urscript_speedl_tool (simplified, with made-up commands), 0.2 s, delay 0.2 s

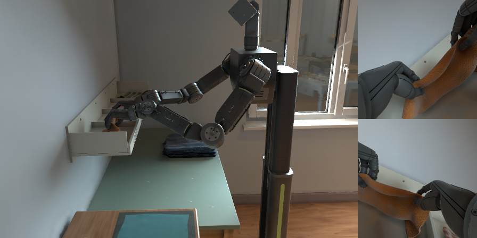R -310 451 1446, -55 74 -39, -81 -59 2, 0, tips 18 50 100, 17 72 108, 1 45 107, -11 56 102, -23 59 92. L -313 450 1308, -59 81 6, 81 59 -1, 4, tips 12 -28 105, 17 -46 105, 3 -45 105, -10 -38 101, -23 -40 92. Base. Camera 867, -1 31 95, 100 2 0

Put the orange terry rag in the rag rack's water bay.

right: speedl(in_tool([-0.010, -0.046, 0.015, 0.22, 0.00, 0.09]), a=5)
right: rq_move(255)
right: set_thumb([0.000, 0.000, 0.000])
right: set_index([0.000, 0.000, 0.000])
right: set_middle([0.000, 0.000, 0.000])
right: set_ring([0.000, 0.000, 0.000])
right: set_little([0.000, 0.000, 0.000])
left: speedl(in_tool([-0.001, 0.044, 0.013, -0.25, -0.01, -0.01]), a=5)
left: rq_move(253)
left: set_thumb([0.000, 0.000, 0.000])
left: set_index([0.000, 0.000, 0.000])
left: set_middle([0.000, 0.000, 0.000])
left: set_ring([0.000, 0.000, 0.000])
left: set_little([0.000, 0.000, 0.000])
set_base([0.000, 0.000, 0.00])
